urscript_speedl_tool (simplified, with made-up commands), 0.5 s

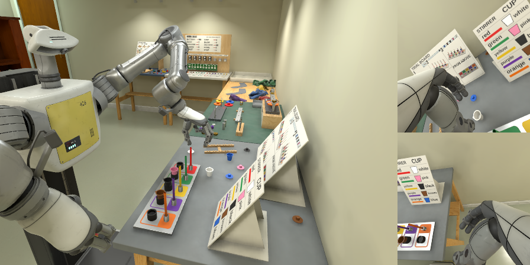R -210 357 354, -10 72 69, 77 50 -40, 47, tips 13 19 135, 26 83 135, 7 83 136, -11 44 71. L 1 399 811, 8 100 6, -99 7 9, 48, tips 13 -19 135, 25 -83 136, 7 -83 135, -11 -44 72. Base. Camera 579, 1 40 92, 100 -1 0

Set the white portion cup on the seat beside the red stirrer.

right: speedl(in_tool([0.000, 0.000, 0.000, 0.00, 0.00, 0.00]), a=5)
right: rq_move(138)
right: set_thumb([0.000, 0.000, 0.000])
right: set_index([0.000, 0.000, 0.000])
right: set_middle([0.000, 0.000, 0.000])
right: set_ring([0.000, 0.000, 0.000])
left: speedl(in_tool([-0.050, -0.062, 0.140, 0.04, 0.03, 0.69]), a=5)
left: rq_move(136)
left: set_thumb([0.000, 0.000, 0.000])
left: set_index([0.000, 0.000, 0.000])
left: set_middle([0.000, 0.000, 0.000])
left: set_ring([0.000, 0.000, 0.000])
set_base([0.000, 0.000, 0.000])
